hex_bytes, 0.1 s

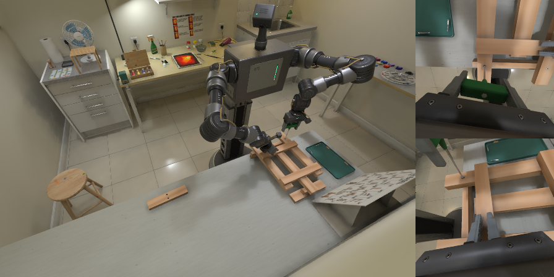R 376 870 726, 57 76 31, 48 -1 -88, 12. L 491 810 844, 0 100 2, -98 0 -21, 75. Base. Camera 975, -1 73 69, 100 2 0

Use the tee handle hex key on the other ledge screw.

800800800800800800E4D7FE8088018097FBA9B68F800800800
